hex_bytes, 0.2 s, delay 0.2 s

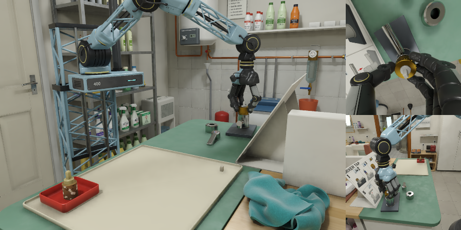R 322 246 1152, 0 100 0, -57 0 82, 44, tips 0 -30 175, 30 21 176, 0 38 179, -30 21 176. Camera 1216, -1 23 97, 100 2 0

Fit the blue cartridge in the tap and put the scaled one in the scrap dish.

80680B7FF800801C59CE08007D081680080E80580080D80780080D808
